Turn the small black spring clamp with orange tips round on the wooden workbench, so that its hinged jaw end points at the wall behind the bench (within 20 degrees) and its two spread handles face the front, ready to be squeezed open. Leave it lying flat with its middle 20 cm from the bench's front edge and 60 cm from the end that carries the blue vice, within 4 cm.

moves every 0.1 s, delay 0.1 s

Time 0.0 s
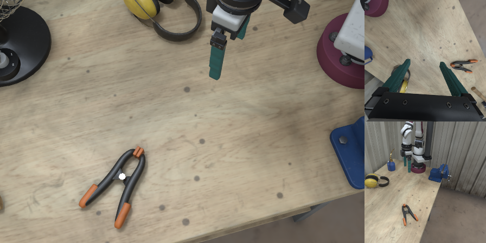C567 R520654346500600500451500413080

hold
R494503495500505500500
R486508489500513500500
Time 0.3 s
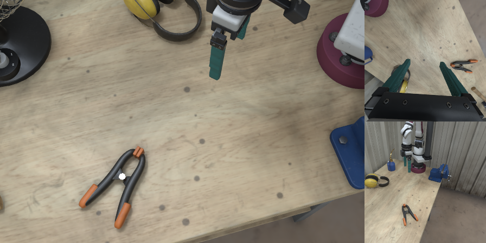C567 R519654346500600500450500413080

R476515481499521500500
R468520474499528500500
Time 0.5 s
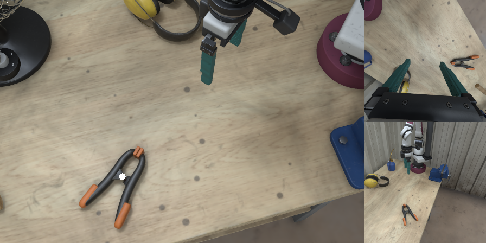C567 R516656343501600500441501419080

R464524469499532500500
R463527468499534500500
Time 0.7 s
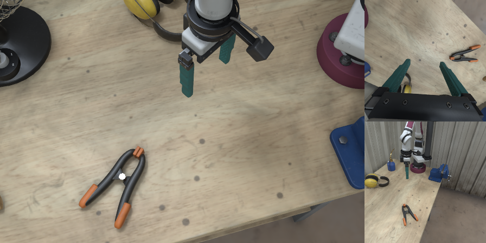C567 R509660337502600500426501433080

R463528468499534501500
R463528469498533502500
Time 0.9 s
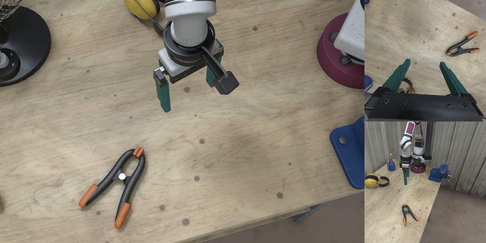C567 R501666331502600500412502453080

R463529469498533502500
R463530469498534502500
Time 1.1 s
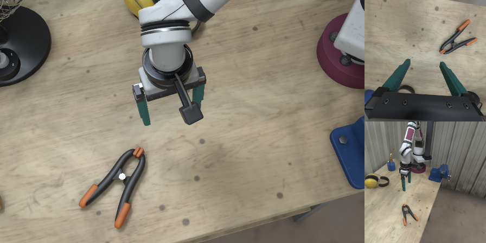C567 R494671325502600499403501474080

R464531470499534502500
R465532472498533502500
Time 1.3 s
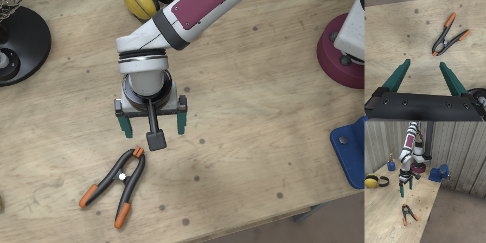C567 R486678319501600498400501498080

R468531475498531502500
R471527478499527502500
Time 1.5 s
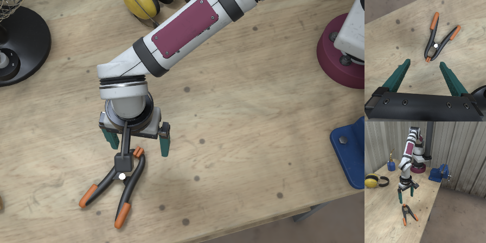C567 R480684313501600498402501521080

R477522482499521502500
R483518487499515502500
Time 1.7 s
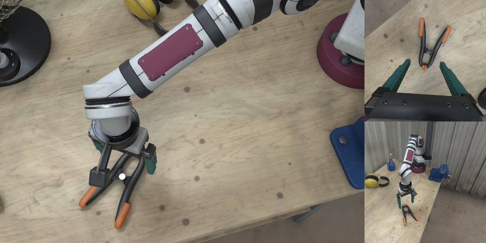C567 R474689309500600498408500538080

R490511492499509502500
R495505496499504501500
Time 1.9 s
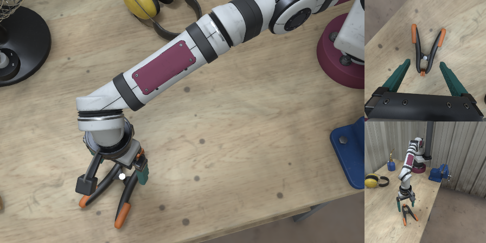C567 R472692307499600498412500547080

hold
R499500500
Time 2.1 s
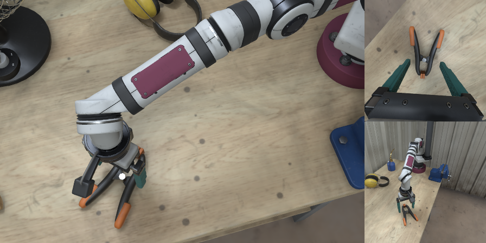C567 R471693307499600498412500548080

hold
R502502500
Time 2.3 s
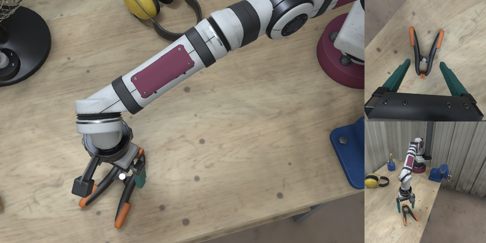C567 R471693307498600497412500548080

R505505501501501499500
R505510502502501499500
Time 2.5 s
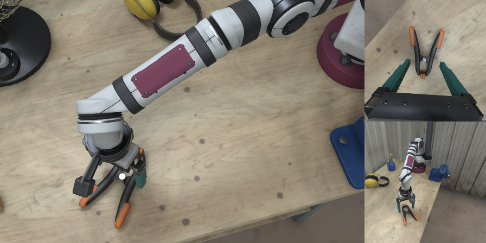C567 R472694307498600497412500548080

R503515502502500499500
R502517501501500499500
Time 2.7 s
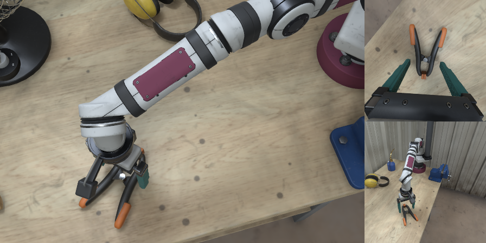C567 R473696307499600499413500549080

R502516500
R501510500
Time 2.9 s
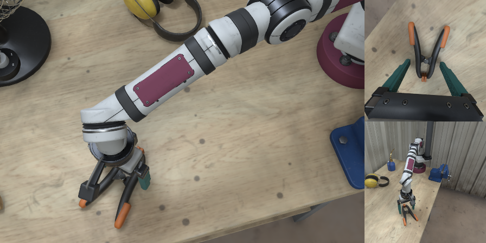C567 R473699307500600500413500549080

R500505500
hold
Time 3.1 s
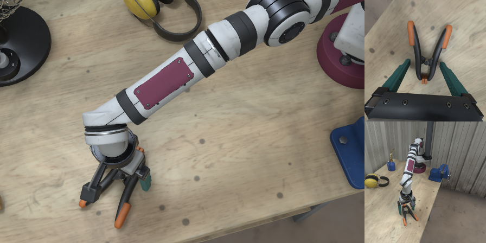C567 R473701307500600499413500549080

R500500500500500500465
hold
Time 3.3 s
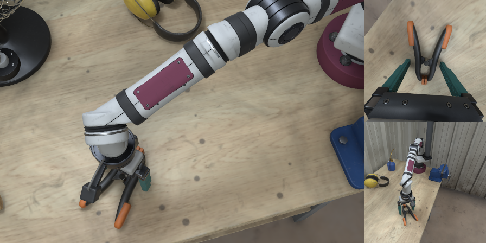C567 R473701307500600499413500549080

hold
hold
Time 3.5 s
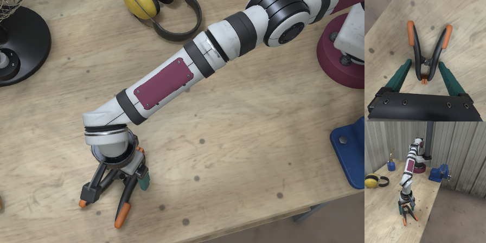C567 R473701307500600499413500549066

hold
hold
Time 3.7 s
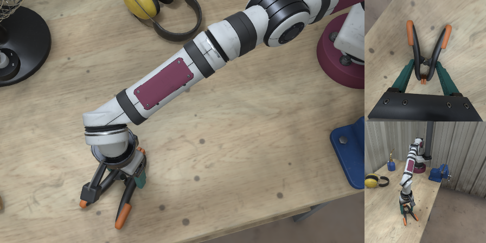C567 R473701307500600499413500549057

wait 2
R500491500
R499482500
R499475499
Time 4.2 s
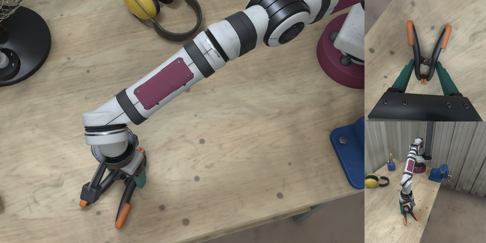C567 R473700307500600499413500549057

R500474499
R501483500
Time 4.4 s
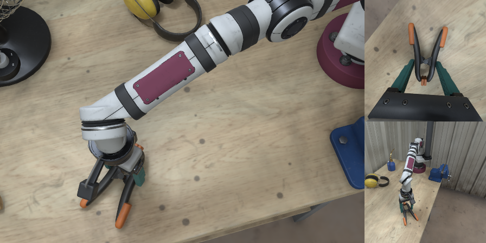C567 R473695307500600499413500549058

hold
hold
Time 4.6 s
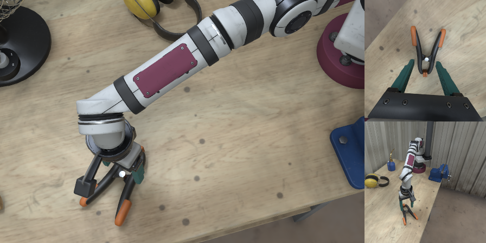C567 R473691307500600499413500549058

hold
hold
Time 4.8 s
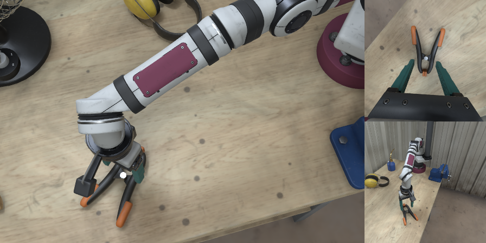C567 R473691307500600499413500549058

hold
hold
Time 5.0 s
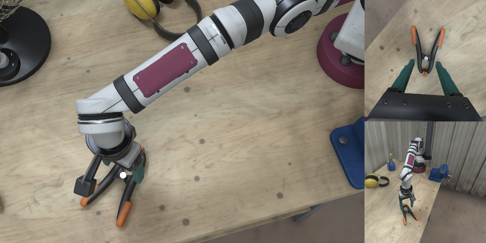C567 R473691307500600499413500549058

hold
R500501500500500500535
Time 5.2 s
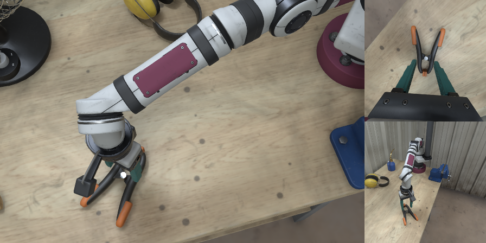C567 R473691307500600499413500549045

R500503501
R500504502500499500500
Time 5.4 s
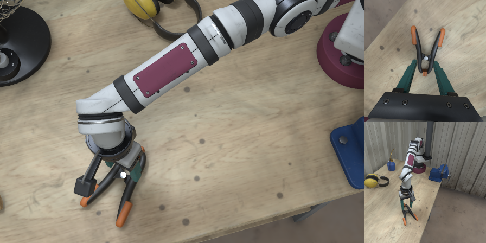C567 R473691307500600499413500549045

R499504502
R499503501
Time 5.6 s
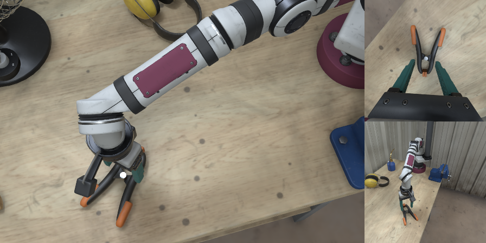C567 R473692308500600499413500549062

R500503501
hold
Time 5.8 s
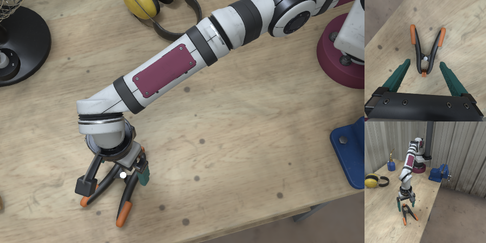C567 R473693308500600499412500548080

hold
hold
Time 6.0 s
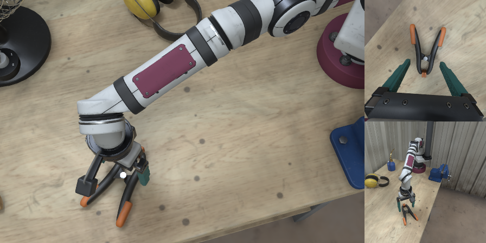C567 R473693308500600499412500548080

R501510500500499500500
R501520499
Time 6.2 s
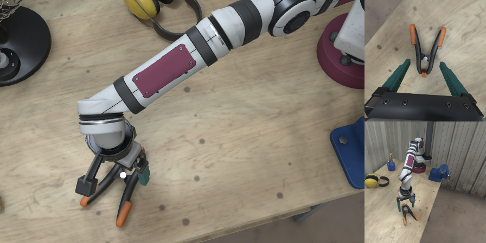C567 R473693308500600499412500548080

R501522499
R500517499
